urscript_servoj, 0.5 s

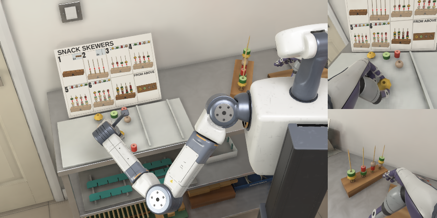R joints 74 56 -85 115 -117 36 -124, 535 -93 153, -3 48 -88, 94 32 14, 96, tips 15 -12 123, 21 106 124, 4 106 125, -13 107 122, -28 104 102. L joints -36 29 60 103 73 -64 6, 291 599 29, 32 -39 -86, -77 -64 0, 14, tips 15 -26 124, 15 -65 126, 6 -44 69, -10 -40 61, -21 -40 55. Torso joints 729. Base. Camera -840 372 1261, 72 3 -69, 2 -100 -1
servoj([1.2914, 0.9800, -1.4750, 2.0123, -2.0478, 0.6338, -2.1601]) # right
rq_move(0) # right
set_thumb([0.015, -0.012, 0.123]) # right
set_index([0.021, 0.106, 0.124]) # right
set_middle([0.004, 0.106, 0.125]) # right
set_ring([-0.013, 0.107, 0.122]) # right
set_little([-0.028, 0.104, 0.102]) # right
servoj([-0.6248, 0.4980, 1.0484, 1.8031, 1.2673, -1.1123, 0.1090]) # left
rq_move(219) # left
set_thumb([0.015, -0.026, 0.124]) # left
set_index([0.015, -0.065, 0.126]) # left
set_middle([0.006, -0.044, 0.069]) # left
set_ring([-0.010, -0.040, 0.061]) # left
set_little([-0.021, -0.040, 0.055]) # left
set_torso([0.729])
set_base([0.000, 0.000, 0.0000])

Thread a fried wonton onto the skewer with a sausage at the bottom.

servoj([-0.6386, 0.5174, 1.0787, 1.8388, 1.2738, -1.1432, 0.1526]) # left
rq_move(255) # left
set_thumb([0.015, -0.034, 0.123]) # left
set_index([0.016, -0.057, 0.124]) # left
set_middle([0.006, -0.044, 0.066]) # left
set_ring([-0.010, -0.041, 0.059]) # left
set_little([-0.021, -0.041, 0.054]) # left
set_base([0.000, 0.000, -0.0002])
